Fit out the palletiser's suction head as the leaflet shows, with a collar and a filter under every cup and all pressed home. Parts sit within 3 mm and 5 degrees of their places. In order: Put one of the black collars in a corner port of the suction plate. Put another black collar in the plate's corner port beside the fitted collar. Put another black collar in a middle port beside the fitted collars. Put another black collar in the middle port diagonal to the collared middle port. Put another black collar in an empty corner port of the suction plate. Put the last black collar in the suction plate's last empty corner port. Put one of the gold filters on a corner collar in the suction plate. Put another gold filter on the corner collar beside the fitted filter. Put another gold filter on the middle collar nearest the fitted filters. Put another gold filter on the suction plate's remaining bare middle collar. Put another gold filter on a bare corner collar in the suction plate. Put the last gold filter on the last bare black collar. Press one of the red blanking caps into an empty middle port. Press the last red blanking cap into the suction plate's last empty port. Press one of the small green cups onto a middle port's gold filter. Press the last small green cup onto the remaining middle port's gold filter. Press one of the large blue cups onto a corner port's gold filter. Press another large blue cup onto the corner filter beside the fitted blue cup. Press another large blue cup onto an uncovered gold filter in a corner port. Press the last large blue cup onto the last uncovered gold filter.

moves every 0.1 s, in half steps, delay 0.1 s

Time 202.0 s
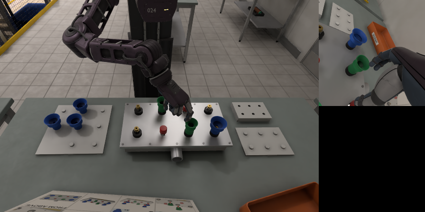C548 R511606340501600491583494445063t513501604i520577606m506577606r492534555l482532550e434573389

R385518512
R386520514e407486548
R386520514
R386520514
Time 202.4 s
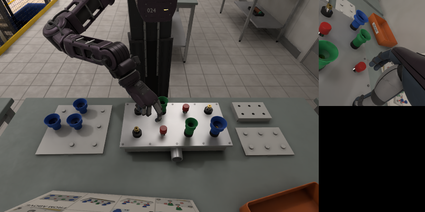C548 R488610342501600491583494445063t513501604i520577606m506577606r492534555l482532550e416571399

R388520513
R388522513
R387522511
R387524511
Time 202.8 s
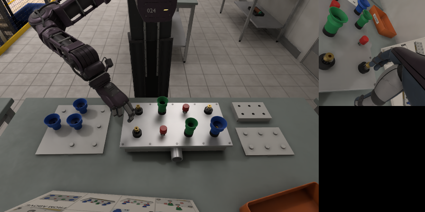C548 R466614344501600491583494445063t513501604i520577606m506577606r492534555l482532550e403568410

R388524513
R387524511
R387524511
R391526511
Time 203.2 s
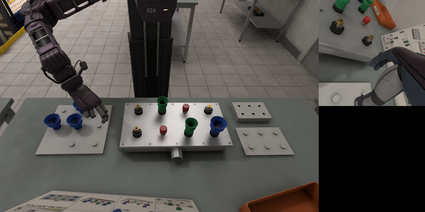C548 R444619346501600491583494445063t513501604i520577606m506577606r492534555l482532550e395564419

R396524511
R410522509
R432516509
R459510505
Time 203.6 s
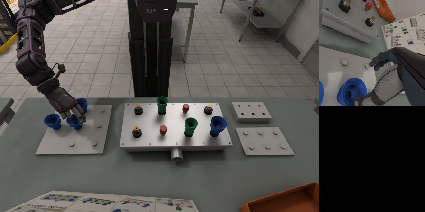C548 R426624348501600491583494445063t513501604i520577606m506577606r492534555l482532550e392562424

hold
hold
hold
hold
hold
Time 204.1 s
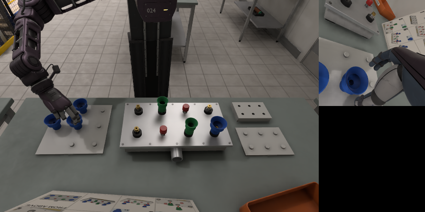C548 R424624348501600491583494445063t513501604i520577606m506577606r492534555l482532550e391562425

R506506508
R509514516
R509524516
R507530510
R505532506
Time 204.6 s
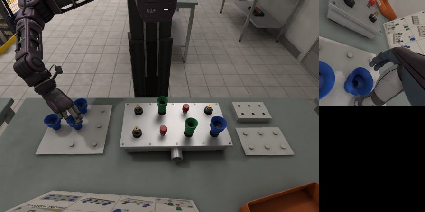C548 R425627351501600491583495445063t513501604i520577606m506577606r492534555l482532550e391563426

R504528505
R503516503
hold
hold
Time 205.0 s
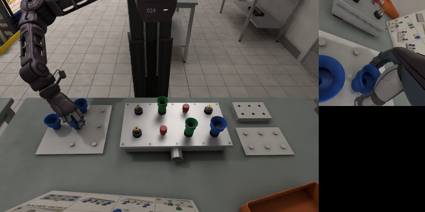C548 R425632351501600491583494445063t513501604i520577606m506577606r492534555l482532550e392565426

Rt500506500i500495500m500495500
Rt500512500i500489500m500489500
Rt500512500i500489500m500488500
Rt500511500i500489500m500488500
